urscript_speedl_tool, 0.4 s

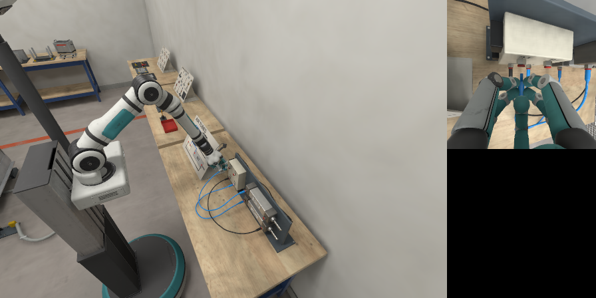R -2 912 868, 50 86 -10, -36 11 -93, 17, tips 0 -18 145, 18 -6 147, 6 9 143, 12 -17 93, -10 -4 142. Base. Camera 1090, 0 65 76, 100 -1 0

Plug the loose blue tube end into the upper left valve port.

speedl(in_tool([0.017, -0.024, 0.011, -0.01, -0.01, -0.01]), a=5)
rq_move(251)
set_thumb([0.000, 0.000, 0.000])
set_index([0.000, 0.000, 0.000])
set_middle([0.000, 0.000, 0.000])
set_ring([0.000, 0.000, 0.000])
set_little([0.000, 0.000, 0.000])
set_base([0.000, 0.000, 0.000])
